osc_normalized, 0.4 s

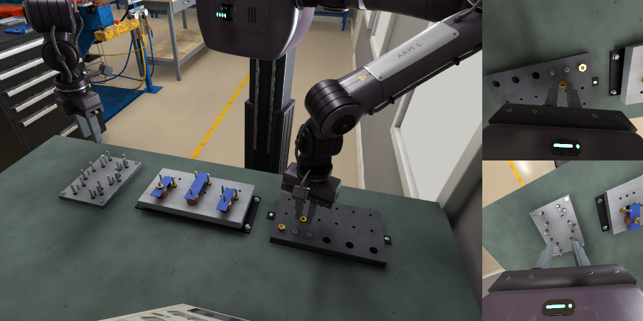R 453 -251 161, 0 0 -100, 7 100 0, 38. L 360 302 61, 0 0 -100, -7 -100 0, 16. Base. Camera 824 395 571, -69 -38 -61, -49 87 0

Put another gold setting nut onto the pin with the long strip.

[0.000, 0.000, 0.000, 0.000, 0.000, 0.000, 0.31, 0.012, -0.026, 0.236, 0.003, -0.002, -0.083, 0.82, 0.000, 0.000, 0.000]
